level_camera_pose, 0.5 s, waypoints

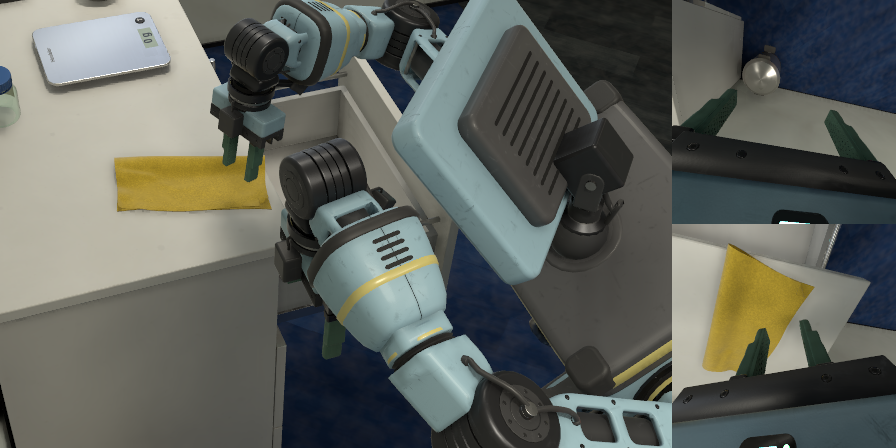R -73 1171 1282, -10 99 -10, 73 1 -69, 39. L 36 994 846, 0 100 0, 37 0 -93, 110. Camera 2064, 5 71 70, 100 -6 0
R482793570490599490573501431039 L509749462500600500537500407110

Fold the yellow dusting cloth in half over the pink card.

R489802568497600497581501442039
